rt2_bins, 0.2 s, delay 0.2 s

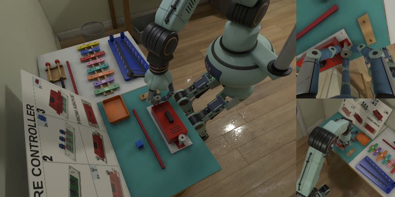R 412 180 870, 0 0 -100, -81 -59 0, 27, tips 0 -21 146, 19 11 146, -19 11 147. Camera 573 555 1420, -19 -56 -81, -94 33 -1

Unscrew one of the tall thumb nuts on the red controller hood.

0 128 128 128 128 128 128 245 128 132 126 121 124 124 134 124 124
